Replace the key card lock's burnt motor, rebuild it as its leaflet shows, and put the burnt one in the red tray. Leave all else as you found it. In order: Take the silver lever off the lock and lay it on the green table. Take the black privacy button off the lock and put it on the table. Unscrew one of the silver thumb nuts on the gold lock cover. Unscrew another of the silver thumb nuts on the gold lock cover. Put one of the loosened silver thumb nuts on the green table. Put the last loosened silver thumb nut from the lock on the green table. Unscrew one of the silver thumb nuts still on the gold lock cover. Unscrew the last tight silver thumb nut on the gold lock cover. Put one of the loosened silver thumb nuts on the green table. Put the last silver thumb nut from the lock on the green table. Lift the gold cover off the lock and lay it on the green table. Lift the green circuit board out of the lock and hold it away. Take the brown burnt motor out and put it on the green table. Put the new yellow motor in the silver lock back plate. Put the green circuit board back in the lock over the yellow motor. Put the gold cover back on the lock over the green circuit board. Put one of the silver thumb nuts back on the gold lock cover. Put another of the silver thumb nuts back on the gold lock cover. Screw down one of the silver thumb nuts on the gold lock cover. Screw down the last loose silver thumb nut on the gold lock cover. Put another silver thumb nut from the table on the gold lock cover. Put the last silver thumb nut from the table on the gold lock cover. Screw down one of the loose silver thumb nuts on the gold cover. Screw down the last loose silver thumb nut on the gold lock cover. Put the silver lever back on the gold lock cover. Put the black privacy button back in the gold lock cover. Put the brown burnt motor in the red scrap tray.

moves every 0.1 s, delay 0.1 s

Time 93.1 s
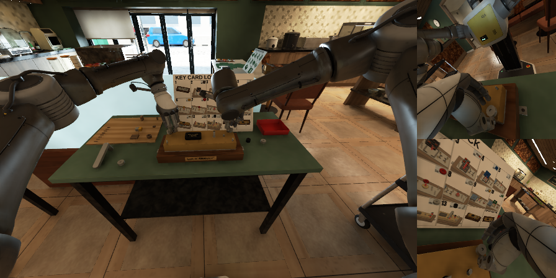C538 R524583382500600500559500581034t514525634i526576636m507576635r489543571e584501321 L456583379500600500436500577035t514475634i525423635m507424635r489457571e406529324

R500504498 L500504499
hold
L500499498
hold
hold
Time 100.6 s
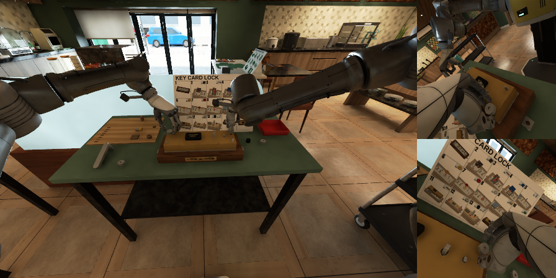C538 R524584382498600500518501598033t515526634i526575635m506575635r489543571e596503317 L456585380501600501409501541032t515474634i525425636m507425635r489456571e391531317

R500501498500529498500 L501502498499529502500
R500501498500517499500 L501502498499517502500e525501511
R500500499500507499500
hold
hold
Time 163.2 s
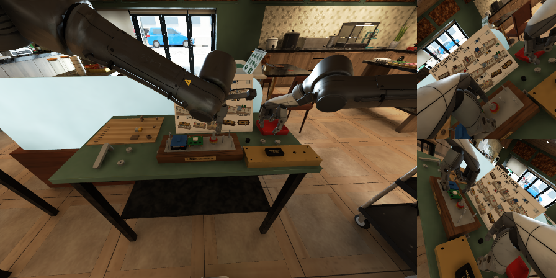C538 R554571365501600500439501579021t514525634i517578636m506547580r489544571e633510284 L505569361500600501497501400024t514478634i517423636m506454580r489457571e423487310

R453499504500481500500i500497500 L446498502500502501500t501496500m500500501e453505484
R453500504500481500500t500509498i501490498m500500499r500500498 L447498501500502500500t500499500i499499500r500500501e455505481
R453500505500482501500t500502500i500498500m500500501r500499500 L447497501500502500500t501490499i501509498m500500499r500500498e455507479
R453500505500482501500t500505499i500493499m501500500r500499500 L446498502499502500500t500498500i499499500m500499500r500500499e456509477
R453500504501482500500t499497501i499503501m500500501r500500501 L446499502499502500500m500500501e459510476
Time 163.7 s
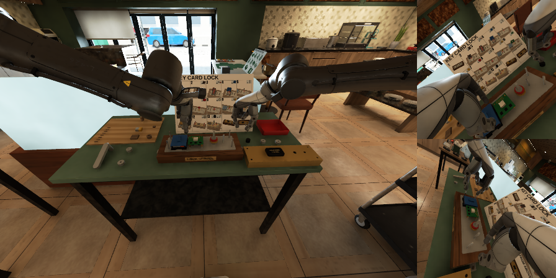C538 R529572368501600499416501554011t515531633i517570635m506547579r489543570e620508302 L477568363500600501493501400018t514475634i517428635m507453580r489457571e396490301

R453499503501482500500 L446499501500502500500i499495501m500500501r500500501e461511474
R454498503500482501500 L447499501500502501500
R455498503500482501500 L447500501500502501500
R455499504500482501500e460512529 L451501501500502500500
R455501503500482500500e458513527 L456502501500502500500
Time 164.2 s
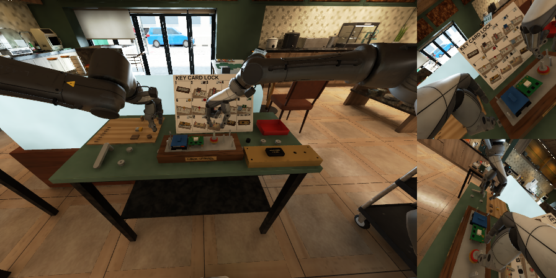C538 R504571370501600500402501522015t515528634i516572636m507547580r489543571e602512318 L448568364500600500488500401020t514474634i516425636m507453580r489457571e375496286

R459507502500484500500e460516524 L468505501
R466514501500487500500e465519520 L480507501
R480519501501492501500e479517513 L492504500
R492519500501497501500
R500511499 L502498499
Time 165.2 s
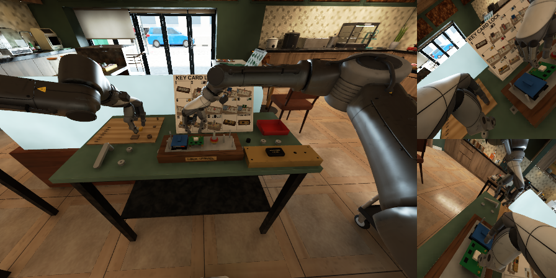C538 R484580372501600500400501495015t515528634i516572636m507547580r489543571e584521330 L433571365500600500487500401020t514475634i516425636m507453580r489457571e367501278

R502499499 L502499499
R503500499 L503499500
L503499500
hold
hold
R503508500
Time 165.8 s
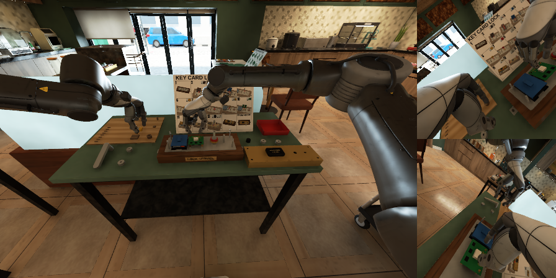C538 R485580372501600500400501495015t515528634i516572636m507547580r489543571e584521330 L433571366500600500487500401020t514475634i516425636m507453580r489457571e367501278

R505517502
R505519502
R502515501
R501508499
L501498498
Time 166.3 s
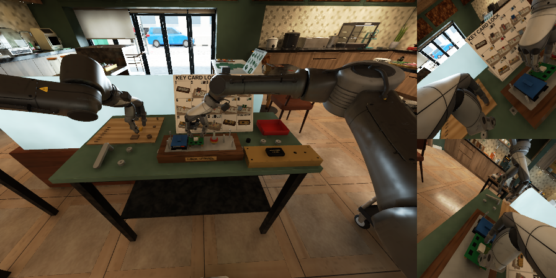C538 R486588373501600500400501495015t515528634i516572636m507547580r489543571e585525331 L433571366500600500487500401020t514475634i516425636m507453580r489457571e367501278

hold
hold
hold
R501500499
hold
R501500499
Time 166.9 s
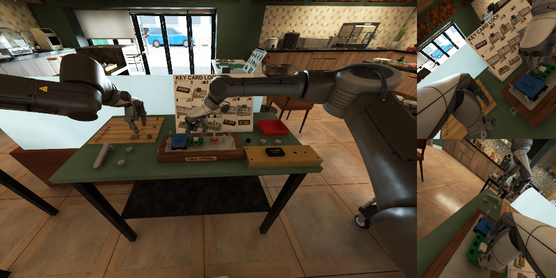C538 R486589373501600500400501495015t515528634i516572636m507547580r489543571e585526331 L433571365500600500487500401020t514475634i516425636m507453580r489457571e367501278

R500500499
hold
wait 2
Rt501504500i501495500
Rt501506500i501493500
Ri501493500
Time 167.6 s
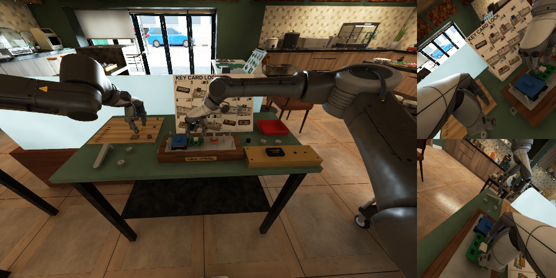C538 R486589373501600500400501495012t515530634i517570636m507547580r489543571e585526331 L433571365500600500487500401020t514475634i516425636m507453580r489457571e367501278

Rt501504500i500498499
Rt501504500
Rt501504500
Rt500502499i500493499m500500499
R501500499t500505498i501489498m500500497r500500497
Rt500505498m500500496
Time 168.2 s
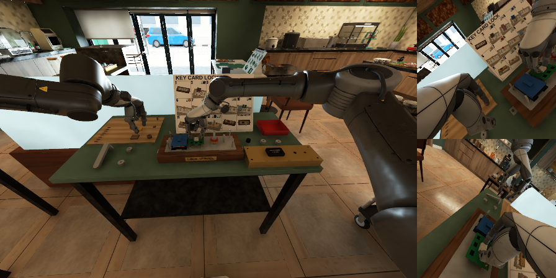C538 R486589373501600500400501495006t516535634i516568636m507547580r489543571e585526331 L433571365500600500487500401020t514475634i516425636m507453580r489457571e367501278

Rt500506498m500500496r500500497
R502500499t500506498m500500497r500500497
Rt500506498m500500497r500500497
Rt500506498m500500497r500500497
Rt500506499m500500497r500501497
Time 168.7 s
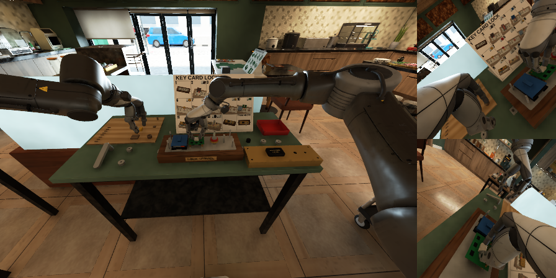C538 R486589373500600500400500495005t516535634i517567636m507547574r489543566e585526331 L433571366500600500487500401020t514475634i516425636m507453580r489457571e367501278

hold
R502500499t500506499m500501497r500501498
Rt500506498r500501499
R502497499t500506498r500501499
R501491499t500506498
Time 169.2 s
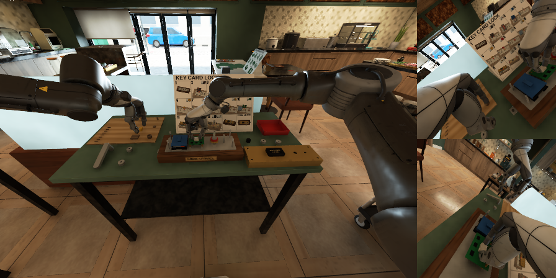C538 R486589373500600500400500495006t516536634i516567636m507548570r489545562e585526331 L433571366500600500487500401020t514475634i516425636m507453580r489457571e367501278

R502482500t500505499i502490497
R503474500t499505499
R507470499
R515467499t500503499e508486493
R528471500t500502499e517488490
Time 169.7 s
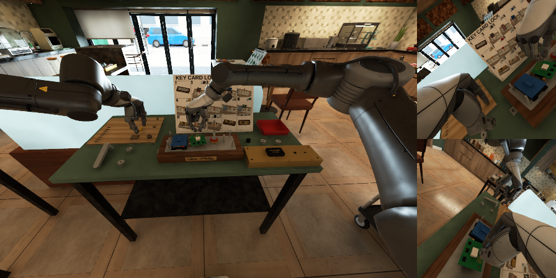C538 R488577373500600500400500495000t517541633i518558633m507548570r489546562e586522330 L433571365500600500487500401020t514475634i516425636m507453580r489457571e367501278

R496508499t500497502i499504503m500499511r500498509e495508504
Rt500498502i499502502
R488511499t500500501i500499501r500499507
Rt500504501i500495500
hold
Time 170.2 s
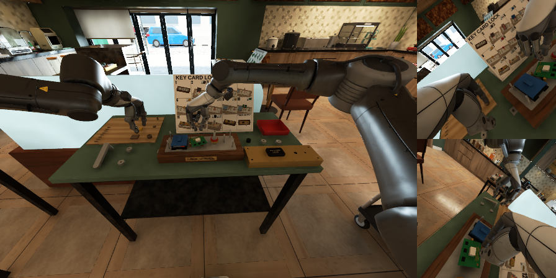C538 R488578373501600500400501495000t517540634i518559636m507547580r489543571e587521329 L433571365500600500487500401020t514475634i516425636m507453580r489457571e367501278

Rt500504500i500496499
Rt501504499i501495499
Rt501508497i502491497m500500497r500500498
Rt501508497r500500497
Rt501508497m500500496r500500497
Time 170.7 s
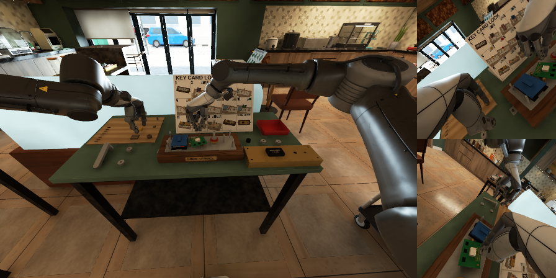C538 R487578373501600500400501495000t517543634i518555636m507547579r489544570e586521330 L433571365500600500487500401020t514475634i516425636m507453580r489457571e367501278

Rt501507497m500500497r500500497
R501500498500498500500t500506498i500493498
R500502497500493499500t499500499i499500499m500499500r499500500
R500503496500488499500t498490500i498511500m500500503r500500503
R500504496500486498500t497486500i498517500m500500505r500500505
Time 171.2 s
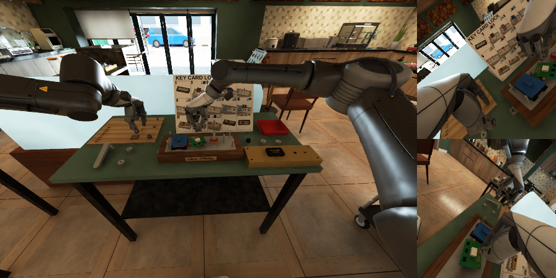C538 R487578373501600500401501488000t517542634i518556635m507547576r489544567e585523330 L433571365500600500487500401020t514475634i516425636m507453580r489457571e367501278

R500504496500486498500i499516500m500500502
R499504495500485498500i499509500m500500502
R500503495500487498500
R500502497499493499500t500499500
hold
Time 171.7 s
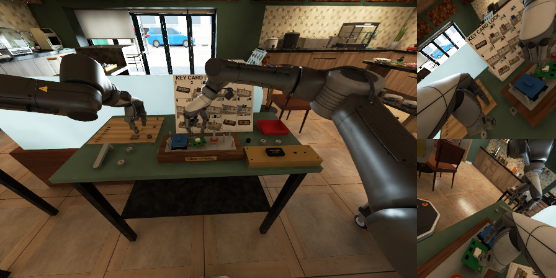C538 R487581371504600501407504464015t515529634i516573635m507547580r489544572e580528333 L433571365500600500487500401020t514475634i516425636m507453580r489457571e367501278

hold
R501510499501500499500e497502501
R500520499
R500520499
R501514500
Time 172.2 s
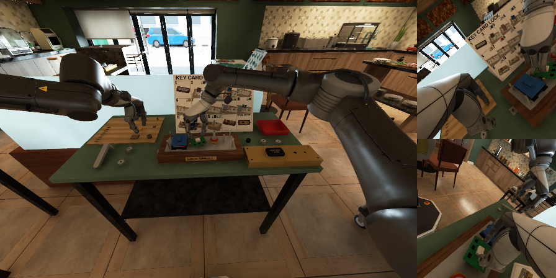C538 R487586371505600501407505464015t515528634i516573635m507547580r489544572e579529334 L433571365500600500487500401020t514475634i516425636m507453580r489457571e367501278

R501506499
hold
R501499499
hold
hold
R501500499
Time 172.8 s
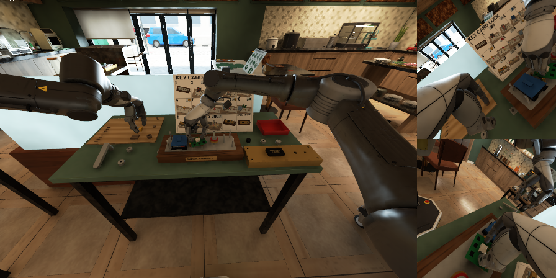C538 R487589371505600501407505464015t515528634i516573635m507547580r489544572e579531334 L433571365500600500487500401020t514475634i516425636m507453580r489457571e367501278

hold
R501500499
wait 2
R501500499t500504500i500497500
Rt501505500i500495500
Rt501505500
Rt500499500i500497500
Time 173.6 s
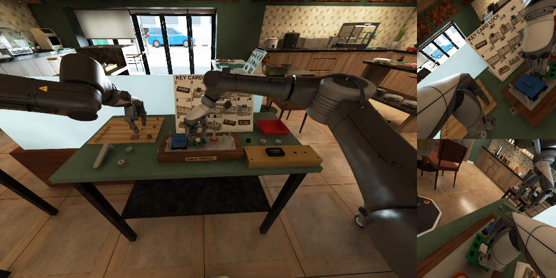C538 R487589371505600501407505464012t515531634i516571636m507547580r489544572e579532334 L433571365500600500487500401020t514475634i516425636m507453580r489457571e367501278

Rt500503499i501495499m500500499r500500499
Rt500507498i501492498m500500496r500500497
Rt500507498i501493498
R501499499t500506499i500495499m500500496r500500497
Rt500506499m500500497r500500497
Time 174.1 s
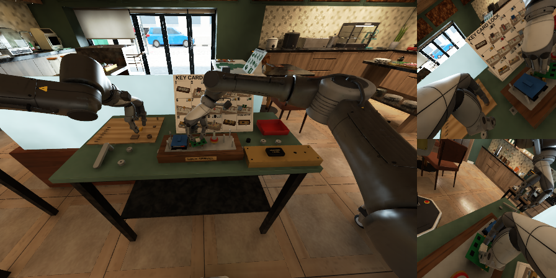C538 R487589371505600501407505464007t516534634i517567635m507547577r489544569e579532334 L433571365500600500487500401020t514475634i516425636m507453580r489457571e367501278

Rt500506499i501495499m500500497r500500497
R501500499t500507499m500500497r500500497
hold
Rt500506498m500500497r500501497
hold
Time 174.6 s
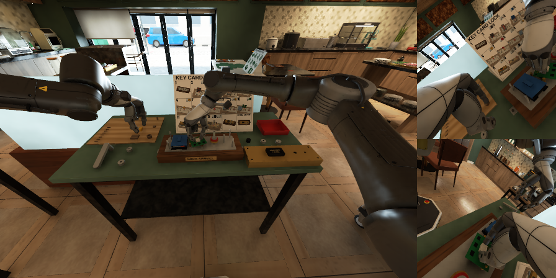C538 R487589371505600501407505464006t516534634i517567635m507547573r489544565e579532334 L433571365500600500487500401020t514475634i516425636m507453580r489457571e367501278

hold
Rt500506499m500501499r500501499
hold
R501499499
R501498499
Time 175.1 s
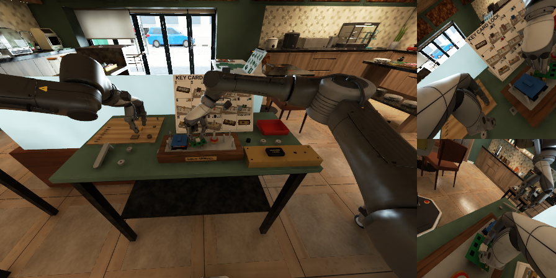C538 R487589371505600501407505464007t516534634i517566635m507548570r489545562e579532334 L433571365500600500487500401020t514475634i516425636m507453580r489457571e367501278

R501496498
R501495498
R500495499
R500495499
R501495499
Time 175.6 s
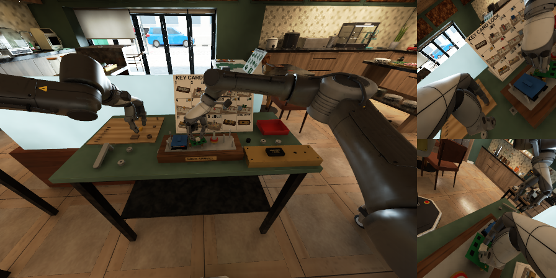C538 R487588371505600501407505464007t516534634i517567635m507548570r489545562e579531334 L433571365500600500487500401020t514475634i516425636m507453580r489457571e367501278

R502495499
Rt501507498i501493498
hold
R501499499
hold
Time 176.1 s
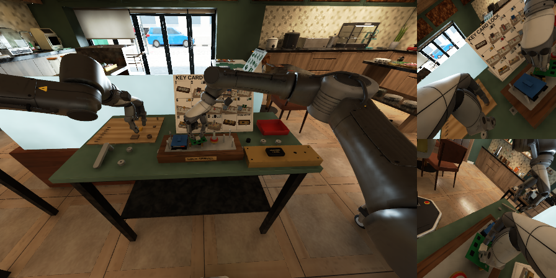C538 R487586371505600501407505464007t516535634i517567635m507548570r489545562e579530334 L433571365500600500487500401020t514475634i516425636m507453580r489457571e367501278

hold
R501493499
R501486499
R502479499 L501499498
R505473499
R514470500500501500500e506485495
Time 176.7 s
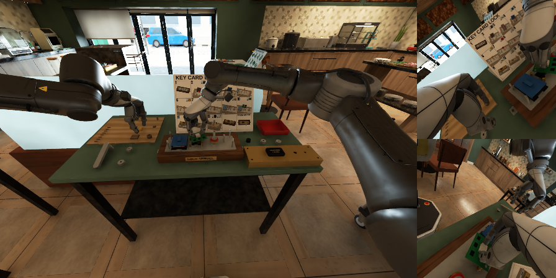C538 R487581371505600501407505464007t516535634i517567635m507548570r489545562e579528333 L433571365500600500487500401020t514475634i516425636m507453580r489457571e367501278

R526472501500503500500e516485492
R539480503500504500500e528491488
R549490503500505501500e536500487
R554496504500506501500e539502484 L501499500
R555498504500506501500e538502482 L501499500
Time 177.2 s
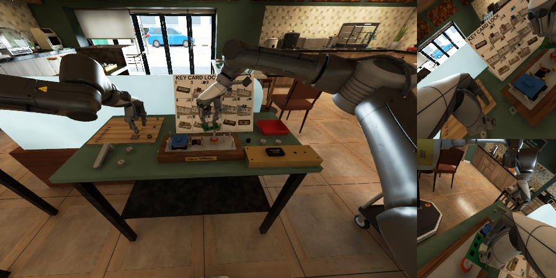C538 R503570372505600501405505469007t516535634i517567635m507548570r489545562e592523328 L433571365500600500487500401020t514475634i516425636m507453580r489457571e367501278

R555499503500506500500e536503481
R555500503500506500500e533503481 L502499499
R554500503500506501500e531503480 L512500501500499500500
R554500504499506501500e528504480 L523501502500498500500
R555499505500506500500e525505481 L533502504500497500500
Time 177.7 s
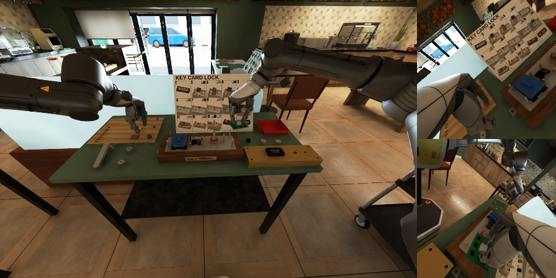C538 R532570375503600501402503480007t516535634i517566635m507548570r489545562e612523316 L435571366500600500487500401020t514475634i516425636m507453580r489457571e368500280

R556500505500506500500e522502481 L539503504500497500500
R555498505500506500500 L544503504500496500500
R554497504500506500500 L547503503501496500500
R552498503500506500500 L548505503501496500500e539494533
R547499503500505500500 L547505504500496500500
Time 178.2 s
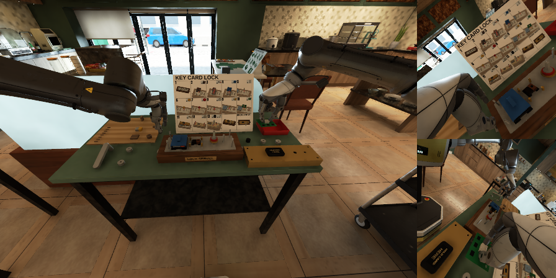C538 R562570377501600501400501492007t516535634i517566635m507548570r489545562e625525304 L456573368500600500494500400020t514475634i516425636m507453580r489457571e382497295

R539499503500503500500 L547504505500496500500
R532499502 L545506505500496500500
R525499501 L537513505500496500500e538504525
R518498500 L528519504501497499500e530509521
R509498499 L515520503501498499500
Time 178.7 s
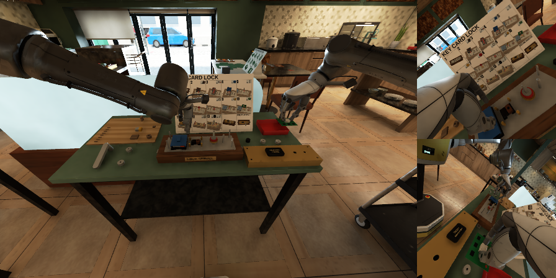C538 R582570379500600501400500497007t516535634i517566635m507548570r489545562e630526299 L480577371499600499502499400020t514475634i516425636m507453580r489457571e403496309

L505518501500498500500
L500510499
hold
L499499499501500499500
hold
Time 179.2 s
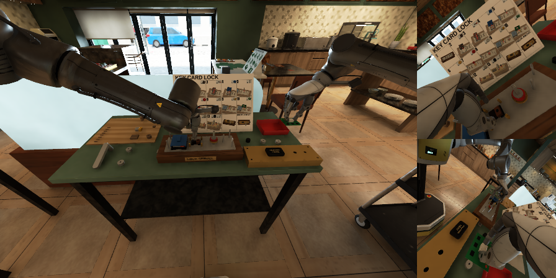C538 R585570379501600501400501497007t516535634i517566635m507548570r489545562e630526298 L485585372499600499504500400020t514475634i516425636m507453580r489457571e409499314

hold
hold
hold
R498498499 L498499498
R497498499 L497499498
L497499499
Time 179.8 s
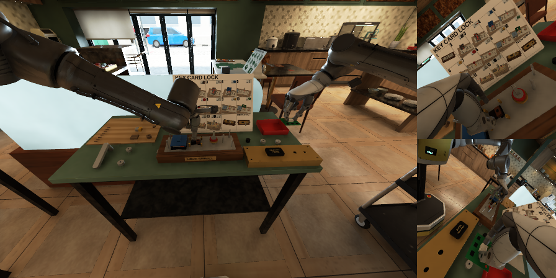C538 R584569379501600501400501497007t516535634i517566635m507548570r489545562e630526299 L485585372500600500504500400020t514475634i516425636m507453580r489457571e408500314

hold
hold
L499510500
L499521500
L499523500
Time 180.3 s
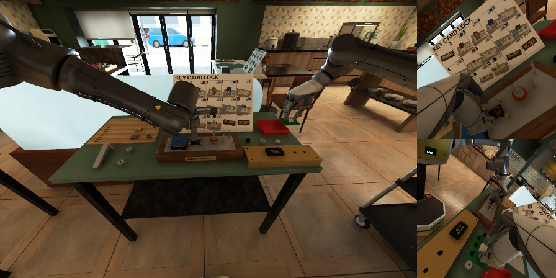C538 R584569379501600501400501497007t516535634i517566635m507548570r489545562e630526299 L484588372500600500505500400020t514475634i516425636m507453580r489457571e408501315

L500517500
L500509499e504505504
hold
hold
hold
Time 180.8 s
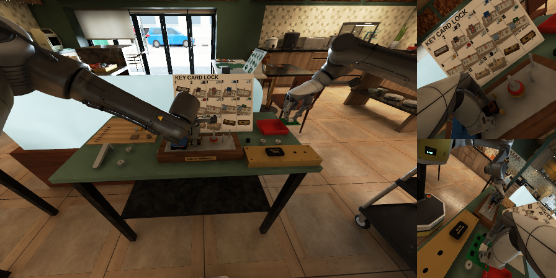C538 R584569379501600501400501497007t516535634i517566635m507548570r489545562e630526299 L484594373500600500504500400020t514475634i516424636m507453580r489457571e409505317

Lt500499500i500503499
Lt501496501i500506500
L499500500t501496500
Lt501495500i500505500
L499500499t501495500i501507500
hold
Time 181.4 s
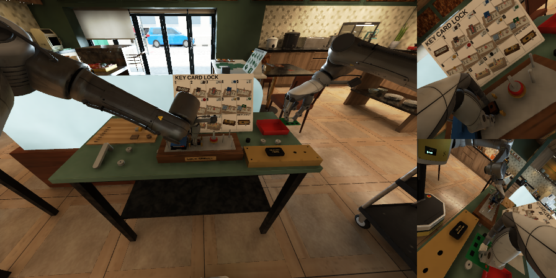C538 R584569379501600501400501497007t516535634i517566635m507548570r489545562e630526299 L484594373500600500504500400012t515470634i516430636m507453580r489457571e409505317

Lt500501500i501506500
Lt500497499i500504499
Lt501491498i501509497m500500498r500500498
Lt502485496i502513495m500500496r500500497
Lt501484496i502514495r500500497
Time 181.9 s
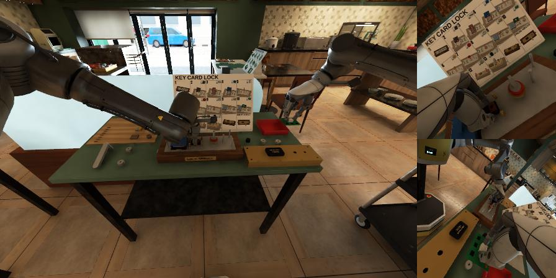C538 R584569379501600501400501497007t516535634i517566635m507548570r489545562e630526299 L484594373500600500504500400009t515468634i517435636m507453579r489457570e409505317

Lt501484495i502514495m500500497r500500497
L499498498t501485496m500500497r500500497
L500493499t501485496m500500497r500500497
L500486499t501485496m500500497r500500497
L500477499t501485496m500500497r500499497
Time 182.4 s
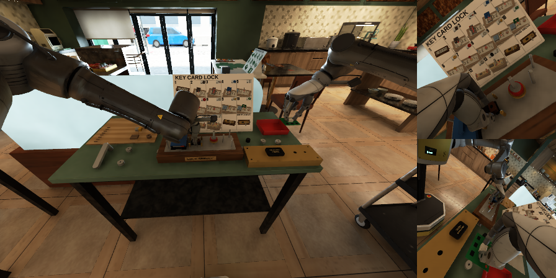C538 R584569379501600501400501497007t516535634i517566635m507548570r489545562e630526299 L484592373500600500505500400008t516468634i517435635m507453574r489456565e409505317

L498470499t501485496m500500497r500499497
L489465497t501485496m500500497
L478465495t501485496m500500497r500499498e484480480
L465475492t501485496m500499497
L455487490t501485496r500499499
